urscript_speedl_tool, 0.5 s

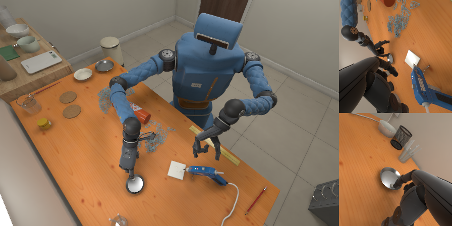R -133 761 240, 0 100 3, -23 3 -97, 53, tips 17 0 123, 28 94 125, 6 44 75, -13 40 67. L 177 618 240, 7 67 -74, 94 -28 -17, 46, tips 17 -4 123, 27 -88 125, 6 -44 74, -13 -40 66. Camera 789, 4 81 59, 100 -5 0

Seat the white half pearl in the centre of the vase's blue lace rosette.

speedl(in_tool([0.012, 0.012, 0.004, 0.00, 0.00, 0.00]), a=5) # right
rq_move(115) # right
set_thumb([0.000, 0.000, 0.000]) # right
set_index([0.000, 0.000, -0.002]) # right
set_middle([0.000, 0.000, 0.000]) # right
set_ring([0.000, 0.000, 0.000]) # right
speedl(in_tool([0.000, 0.000, 0.000, 0.00, 0.00, 0.00]), a=5) # left
rq_move(132) # left
set_thumb([0.000, 0.000, 0.000]) # left
set_index([0.000, 0.000, 0.000]) # left
set_middle([0.000, 0.000, 0.000]) # left
set_ring([0.000, 0.000, 0.000]) # left
